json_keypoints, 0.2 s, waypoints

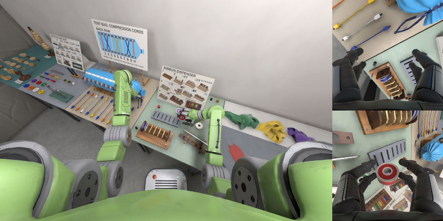R 486 -116 128, 28 60 -75, 45 61 65, 51, tips 18 -34 147, 18 33 146, -18 34 147, -18 -34 147. L 585 244 169, 7 6 -100, 60 -80 0, 110, tips 18 63 147, 18 -63 147, -18 -62 147, -18 63 147. Base. Head 0 57. Camera 103 0 823, 54 0 -84, 0 -100 0
{"right": {"points": [451.6, -187.5, 218.6, 470.0, -137.8, 105.3, 501.5, -94.4, 151.5], "thumb": [18.4, -33.5, 147.0], "index": [18.4, 33.2, 146.4], "middle": [-18.4, 33.6, 146.7], "ring": [-18.4, -34.3, 146.8]}, "left": {"points": [576.9, 237.4, 288.9, 624.6, 192.2, 169.3, 546.2, 295.7, 169.5], "thumb": [18.3, 63.2, 146.9], "index": [18.4, -62.7, 146.8], "middle": [-18.4, -62.2, 146.9], "ring": [-18.4, 63.0, 147.1]}, "base": [0.0, 0.0, 0.000], "head": [0.002, 0.999]}

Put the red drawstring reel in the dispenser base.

{"right": {"points": [450.3, -166.2, 222.4, 468.7, -121.3, 107.0, 491.7, -71.3, 152.0], "thumb": [18.4, -33.7, 147.0], "index": [18.4, 33.9, 147.1], "middle": [-18.4, 26.0, 145.4], "ring": [-18.4, -25.2, 145.7]}, "left": {"points": [576.8, 237.2, 289.0, 624.7, 191.9, 169.4, 546.0, 295.7, 169.6], "index": [18.4, -62.9, 146.7], "middle": [-18.4, -61.7, 146.8], "ring": [-18.4, 63.3, 147.0]}, "base": [0.0, -0.1, 0.000], "head": [-0.001, 0.999]}
